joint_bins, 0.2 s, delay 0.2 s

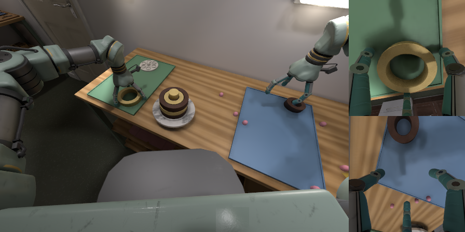R joints 103 69 -99 86 -122 111 16, 484 -499 121, 4 0 -100, -81 58 -4, 106, tips 0 -61 147, 53 30 147, -53 31 147. L joints 93 30 -105 76 -112 94 -89, 591 205 29, 0 0 -100, -26 -96 0, 142, tips 0 82 147, 71 -41 147, -71 -41 147. Torso joints 304. Base. Camera 99 -5 509, 58 -3 -81, -5 -100 0

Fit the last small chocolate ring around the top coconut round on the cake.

120 122 126 89 134 122 98 190 128 128 128 128 128 128 128 128 128 128 128 128 128 128 128 128 255 128 128 128 128 128 128 128 128 128 128 128 128 128
